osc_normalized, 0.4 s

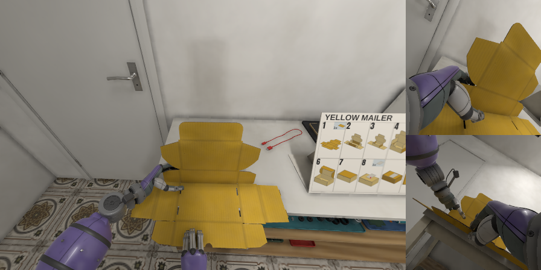R 316 57 767, 88 15 -45, 44 8 89, 0, tips 15 39 123, 21 52 125, 5 53 124, -13 51 120. L 486 113 821, 20 -91 -36, -97 -16 -16, 63, tips 15 -8 124, 21 -86 125, 4 -86 125, -13 -86 122. Base. Camera 172 6 1314, 74 6 -66, 8 -100 0

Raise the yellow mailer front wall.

[-0.001, 0.001, 0.023, 0.000, 0.000, 0.000, 1.00, 0.000, 0.000, 0.000, 0.000, 0.000, 0.000, 0.000, 0.000, 0.000, 0.000, 0.000, 0.000, -0.066, 0.428, 0.096, 0.037, -0.005, -0.019, -0.56, 0.000, 0.019, 0.000, 0.000, -0.019, 0.000, 0.000, -0.018, 0.000, 0.000, -0.027, 0.000, 0.000, 0.000, 0.000]
